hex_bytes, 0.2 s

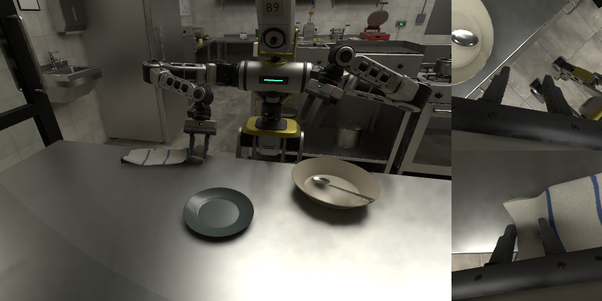R -101 436 762, -8 86 -51, -100 -5 7, 37. L 270 310 769, -38 91 -15, -38 -1 93, 52. Camera 453, -1 48 88, 100 1 0

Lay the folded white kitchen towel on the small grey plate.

8058488077F7805809B68800800800800800800880
